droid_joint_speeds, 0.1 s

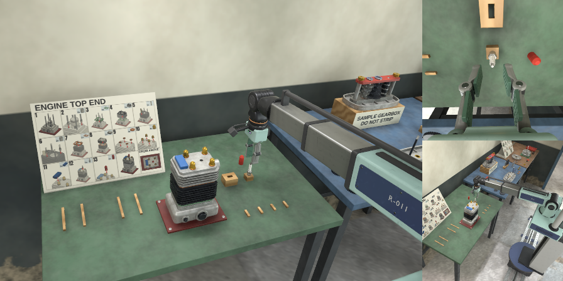R joints -1 83 158 158 0 -83 -90, 820 18 104, 0 0 -100, 100 2 0, 33. Torso joints 698. Base. Camera -109 606 850, 77 -35 -54, -36 -93 8

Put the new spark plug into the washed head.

[0.00, -0.10, 0.005, 0.005, 0.00, 0.11, -0.18, 0.65, 0.000, 0.000, 0.000, 0.00]
